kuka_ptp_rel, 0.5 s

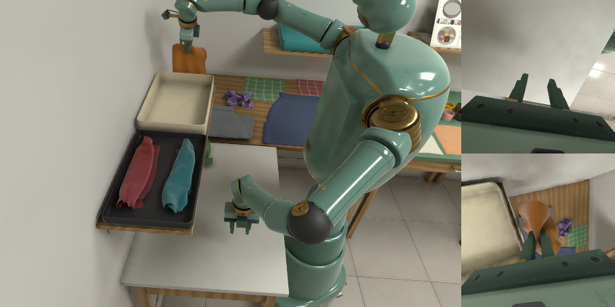R joints 109 26 -116 44 -121 108 -20, 617 -373 462, 8 -32 -94, 0 -95 32, 11. L joints 67 46 -107 102 83 -72 -5, 368 235 113, 0 0 -100, -100 0 0, 41. Torso joints 498. Base. Camera 423 851 1028, -1 -74 -68, -100 -4 5

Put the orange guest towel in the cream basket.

R: PTP_REL {A1 -2.08, A2 -6.65, A3 -5.17, A4 2.88, A5 -5.92, A6 1.12, A7 8.10}
R: GRIP(8.2)
